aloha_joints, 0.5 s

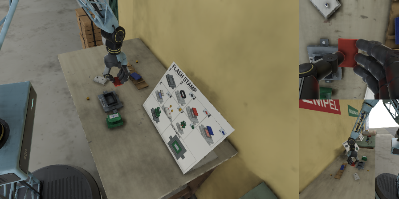R joints -46 40 -6 112 9 28 22, 523 397 890, 0 0 -100, 98 19 1, 19, tips 0 -22 175, 30 21 178, 0 21 178, -30 21 178. Torso joints 555. Base. Camera 423 -394 1616, 24 62 -75, 96 -28 8
[-0.800, 0.695, -0.113, 1.956, 0.155, 0.492, 0.386, 0.13, 0.000, -0.022, 0.175, 0.030, 0.021, 0.178, 0.000, 0.021, 0.178, -0.030, 0.021, 0.178, 0.555, 0.000, 0.000, 0.000]

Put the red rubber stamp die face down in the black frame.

[-0.740, 0.621, -0.094, 2.164, 0.154, 0.365, 0.330, 0.03, 0.000, -0.012, 0.172, 0.030, 0.016, 0.177, 0.000, 0.016, 0.177, -0.030, 0.017, 0.176, 0.555, 0.000, 0.000, 0.000]
